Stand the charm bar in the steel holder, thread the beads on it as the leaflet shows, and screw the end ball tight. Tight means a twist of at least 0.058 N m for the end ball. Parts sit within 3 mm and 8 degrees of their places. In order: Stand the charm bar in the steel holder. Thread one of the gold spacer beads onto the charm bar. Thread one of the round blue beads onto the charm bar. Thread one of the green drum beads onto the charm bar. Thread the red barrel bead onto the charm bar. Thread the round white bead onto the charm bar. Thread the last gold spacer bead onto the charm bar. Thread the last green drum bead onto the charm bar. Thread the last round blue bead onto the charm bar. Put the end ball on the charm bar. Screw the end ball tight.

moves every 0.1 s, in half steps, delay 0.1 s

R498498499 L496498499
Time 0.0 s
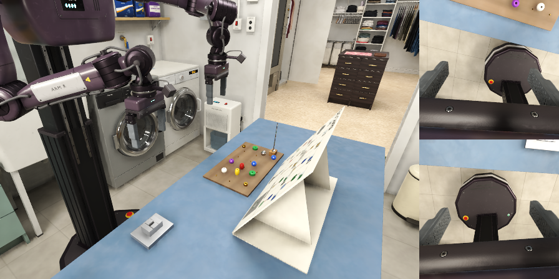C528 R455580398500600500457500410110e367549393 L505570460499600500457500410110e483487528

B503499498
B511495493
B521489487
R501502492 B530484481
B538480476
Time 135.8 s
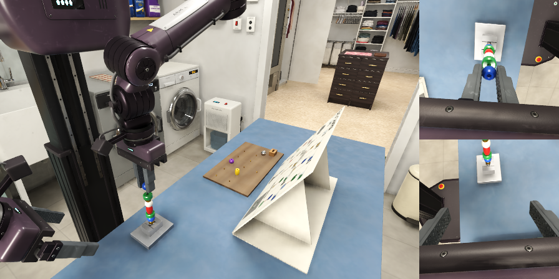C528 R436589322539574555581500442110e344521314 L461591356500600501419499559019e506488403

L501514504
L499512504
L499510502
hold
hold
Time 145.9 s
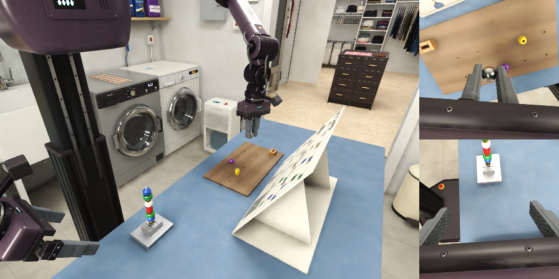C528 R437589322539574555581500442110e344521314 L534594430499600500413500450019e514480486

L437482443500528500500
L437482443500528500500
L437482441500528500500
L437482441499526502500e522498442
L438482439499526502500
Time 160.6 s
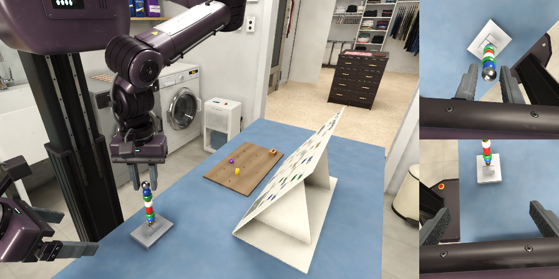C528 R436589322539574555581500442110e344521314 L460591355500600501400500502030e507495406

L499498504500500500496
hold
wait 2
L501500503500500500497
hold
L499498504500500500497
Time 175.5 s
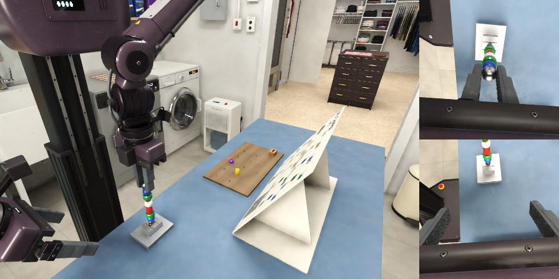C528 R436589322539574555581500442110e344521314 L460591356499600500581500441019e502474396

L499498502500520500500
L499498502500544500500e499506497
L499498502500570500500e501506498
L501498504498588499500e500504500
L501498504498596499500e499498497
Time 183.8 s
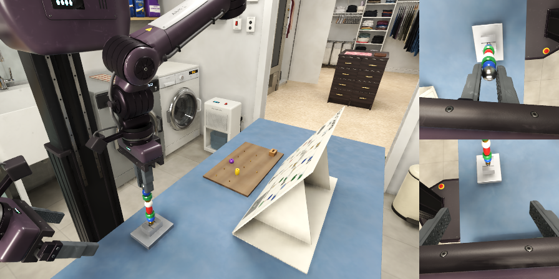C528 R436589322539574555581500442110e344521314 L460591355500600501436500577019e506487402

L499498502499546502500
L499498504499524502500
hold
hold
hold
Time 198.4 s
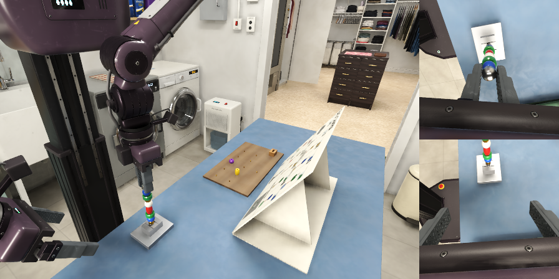C528 R436589322539574555581500442110e344521314 L460591355500600500557500418020e502474395

hold
L499498504500502500500
hold
hold
L501498503500504500500e506508502
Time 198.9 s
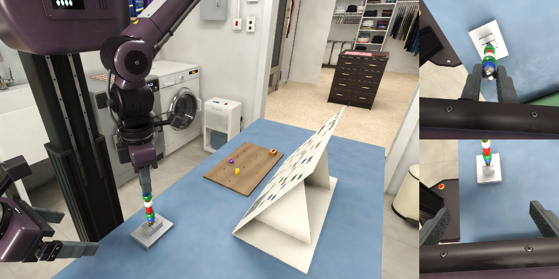C528 R436589322539574555581500442110e344521314 L460591356499600500543500410020e501472395

Re503500499 L501498503500526500500e508516509
L501498503498552499500
L499498504498562499500e499502497
L499498504500560500500e502506501
L499498504500538500500
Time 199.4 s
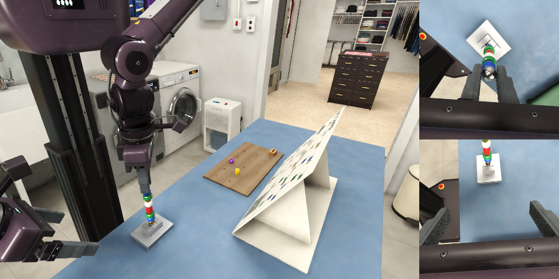C528 R436589322539574555581500442110e344521314 L460591356499600500507500400020e502474395

hold
hold
hold
L499498502500526500500
L499498502500554500500
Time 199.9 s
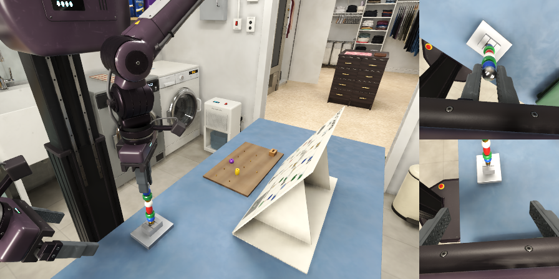C528 R436589322539574555581500442110e344521314 L460591356499600500493500400020e502474396

L499498502500564500500
L499498504500560500500
L501498504500536500500
L501498504500512500500
hold
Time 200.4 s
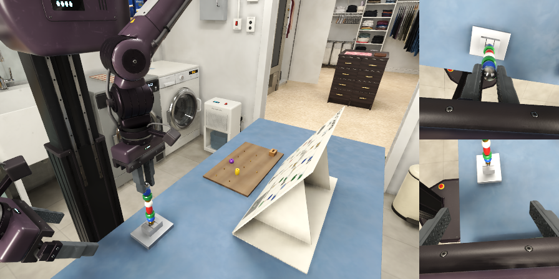C528 R436589322539574555581500442110e344521314 L460591356500600500450500414020e499469393

hold
L499498504500500500510
hold
hold
hold
L499500502
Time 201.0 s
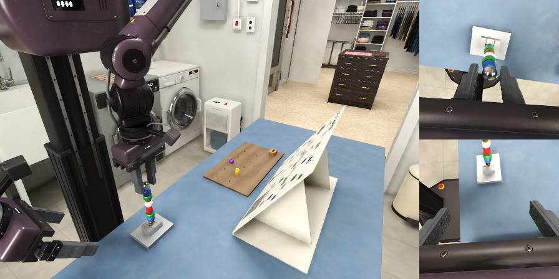C528 R436589322539574555581500442110e344521314 L460591356500600500449500414030e499469393

hold
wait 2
L499498502500478500500
L499498502500454500500
L501500504500430500500
L501500504500412500500
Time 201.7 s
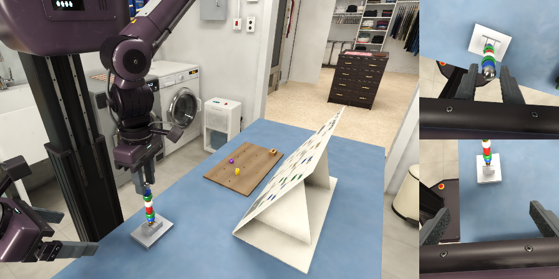C528 R436589322539574555581500442110e344521314 L460591356499600501471500404030e500471394

L501500503500404500500
L499498502498402499500
L497498503498402499500
L497498503500402500500
L499500502500402500500
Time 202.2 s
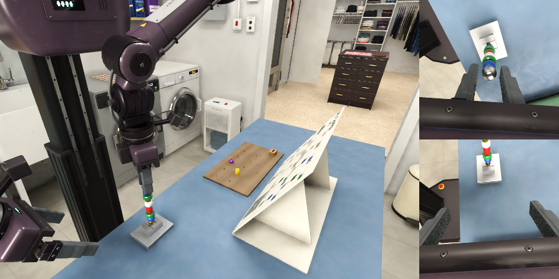C528 R436589322539574555581500442110e344521314 L460591356499600499558500419030e505480399

L501500503500400500500
L501500503500402500500
L501500503501402498500
L499500504501402498500
L497498503500402500500
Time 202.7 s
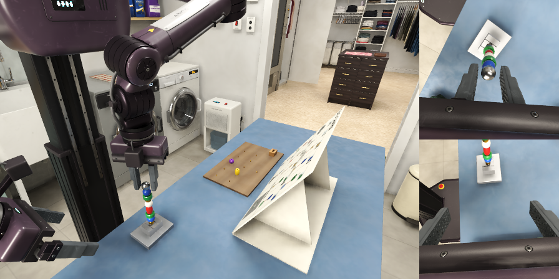C528 R436589322539574555581500442110e344521314 L460591355500600500600500499030e507490403

L499498502500402500500e499522510
L501498503500402500500e497504501
L499500502500400500500e497500497
L499500504500402500500e499498497
L499498504500402500500e498504499
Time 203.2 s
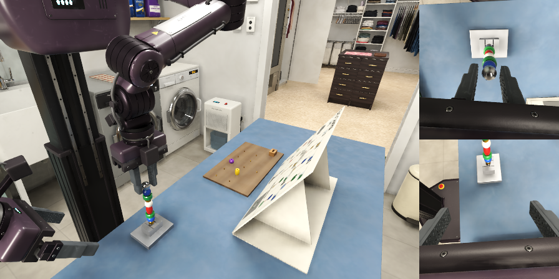C528 R436589322539574555581500442110e344521314 L460591355500600500560500580030e507494406

L499498504501404498500e499498497
L499498504500422500500
L499498502500444500500
L499498504500470500500
hold
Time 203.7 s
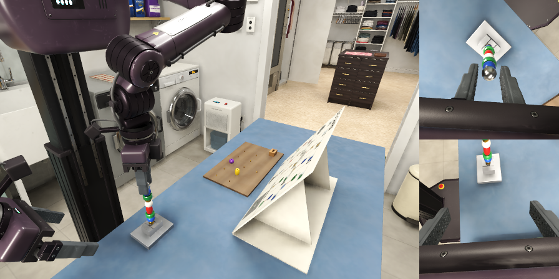C528 R436589322539574555581500442110e344521314 L460591355500600501493499600030e507495406

hold
hold
hold
L501500503500500500497
hold
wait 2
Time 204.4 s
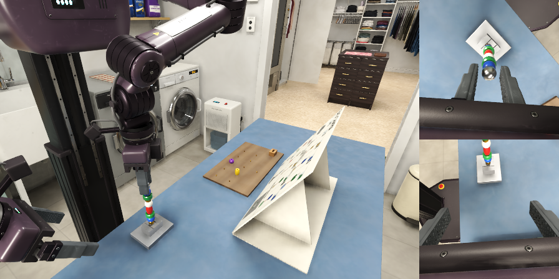C528 R436589322539574555581500442110e344521314 L460591355500600501492499600026e507496406

L499500504500500500497
hold
L499498502500500500497
hold
L501498503498500499497
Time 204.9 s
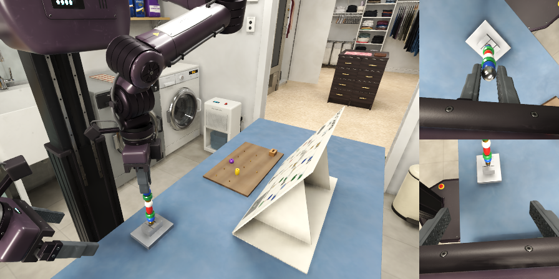C528 R436589322539574555581500442110e344521314 L460591355500600501492499600021e507496406

hold
hold
hold
hold
L499500502500516500500
L499500502500534500500
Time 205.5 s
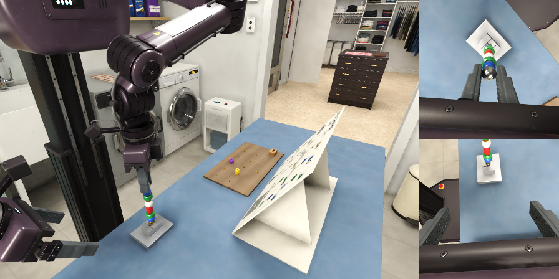C528 R436589322539574555581500442110e344521314 L460591355500600500493500600019e507496407

L499498504500540500500
L499498504500536500500e499482489
L499498502500522500500
hold
hold
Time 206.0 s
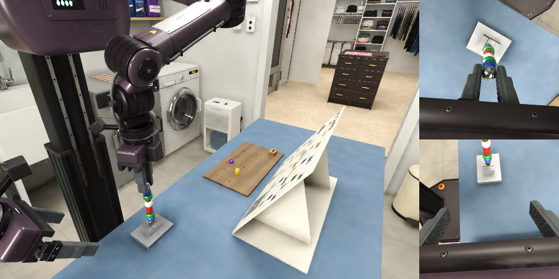C528 R436589322539574555581500442110e344521314 L460591355500600501522499598019e507493405

L499500504500514500500
L499500504498526499500
L499500502498532499500
L499500502500530500500
L499500504500518500500
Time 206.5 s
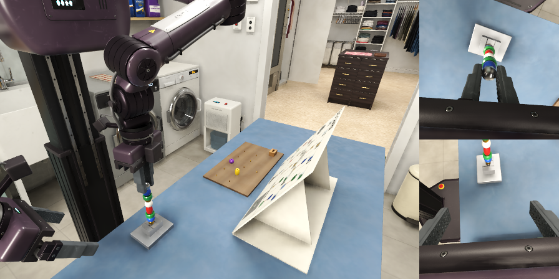C528 R436589322539574555581500442110e344521314 L460591355501600500540500592019e507491404

L501500504500506500500
hold
hold
L499500502500512500500
L499500502500522500500
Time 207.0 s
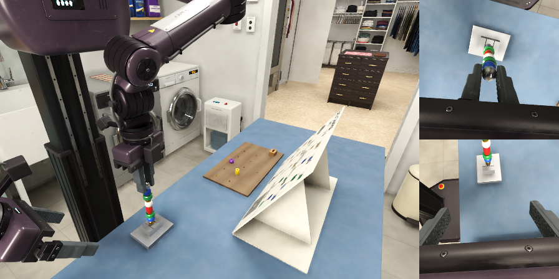C528 R436589322539574555581500442110e344521314 L460591355500600500546500589019e507491404

hold
L499498504500504500500
hold
hold
L499500502500518500500
L499500502500534500500
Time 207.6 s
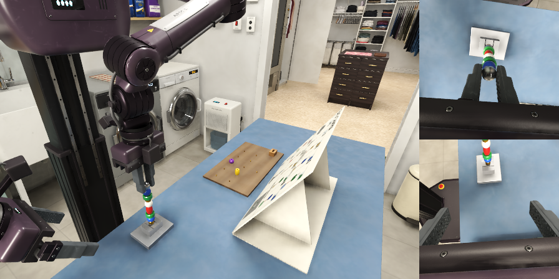C528 R436589322539574555581500442110e344521314 L460591355501600500553499585019e506490403

L499500502500538500500
L499500504498536499500
L499500502497522501500
L499500504499508502500
L501500504
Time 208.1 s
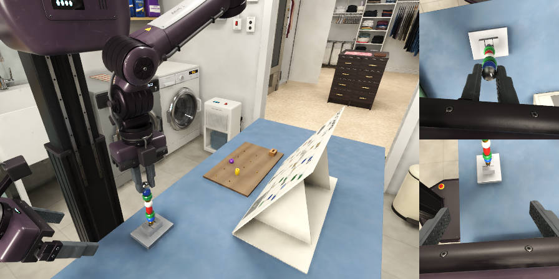C528 R436589322539574555581500442110e344521314 L460591355500600500576500565019e506487402

hold
L499500502500502500500
L499500502500516500500
L499498504500526500500
L499498504500520500500
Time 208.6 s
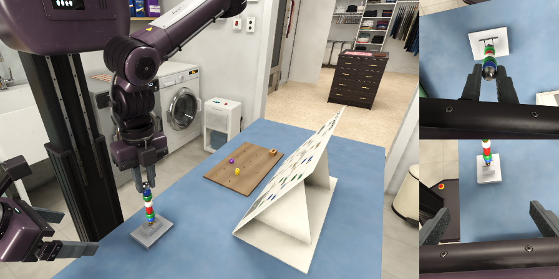C528 R436589322539574555581500442110e344521314 L460591355500600500579500561019e506487402

hold
L501498503498502499497
hold
hold
hold
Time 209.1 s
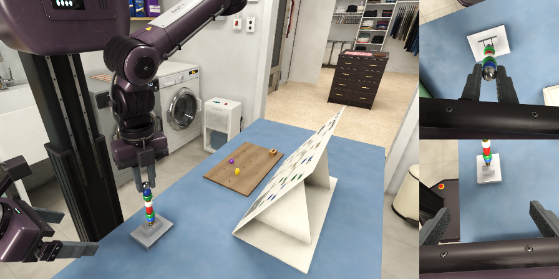C528 R436589322539574555581500442110e344521314 L460591356500600499584500554019e506486402

hold
hold
L499500502
L499502502
L499504504
L499506504
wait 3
L499502504500514500500
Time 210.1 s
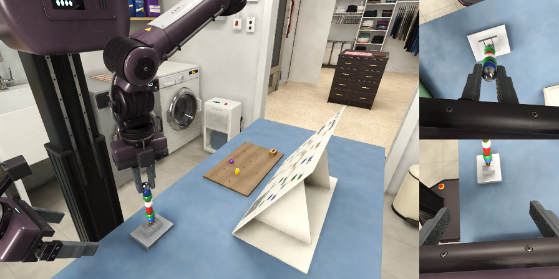C528 R436589322539574555581500442110e344521314 L460591355500600499584500554019e506486402

L499498504500528500500
L499498504500522500500
hold
hold
hold
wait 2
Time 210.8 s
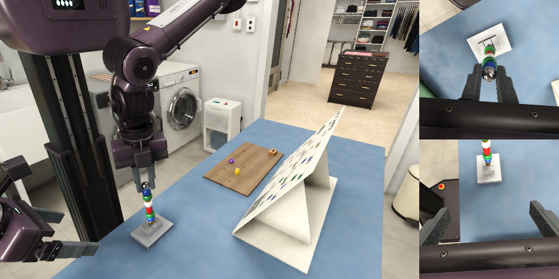C528 R436589322539574555581500442110e344521314 L460591355500600499591500542019e506485401

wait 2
L499498504500516500500
L499498504500528500500
L499498504500520500500
L499498502500508500500
hold
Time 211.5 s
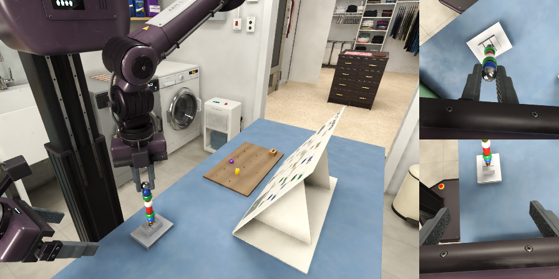C528 R436589322539574555581500442110e344521314 L460591356500600500596500529019e505484400

hold
L499498504500516500500e494488492
L499498504500528500500
L499498504500520500500
L499498502500508500500
